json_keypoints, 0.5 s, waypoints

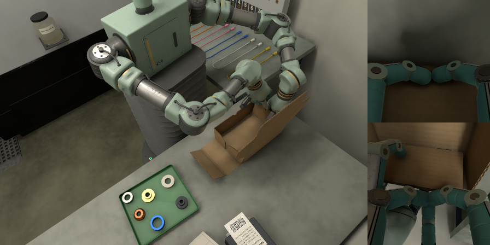R 441 229 94, 23 36 -91, -83 55 1, 0, tips 0 -6 132, 5 2 133, -5 3 133. L 501 227 20, -1 -17 -98, 89 45 -9, 15, tips 0 14 131, 9 -1 127, -20 -14 133. Base. Camera 719 -405 869, -49 34 -80, 68 72 -12
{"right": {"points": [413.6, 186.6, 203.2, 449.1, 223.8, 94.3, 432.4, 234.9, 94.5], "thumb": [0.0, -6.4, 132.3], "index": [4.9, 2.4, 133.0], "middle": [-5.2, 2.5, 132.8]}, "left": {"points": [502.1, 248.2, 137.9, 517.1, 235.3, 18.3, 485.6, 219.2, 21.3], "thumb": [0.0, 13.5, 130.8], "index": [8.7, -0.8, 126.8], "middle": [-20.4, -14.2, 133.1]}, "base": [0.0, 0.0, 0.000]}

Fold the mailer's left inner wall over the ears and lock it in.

{"right": {"points": [408.4, 194.6, 188.0, 456.4, 222.7, 79.3, 420.0, 249.6, 79.6], "thumb": [0.0, 13.4, 114.2], "index": [-21.8, -12.5, 101.9], "middle": [20.8, -12.4, 102.8]}, "left": {"points": [502.1, 248.2, 138.0, 510.5, 231.8, 19.0, 492.2, 222.5, 20.7], "thumb": [0.0, 8.7, 127.8], "index": [3.8, -1.0, 123.9], "middle": [-8.5, -5.2, 126.0]}}
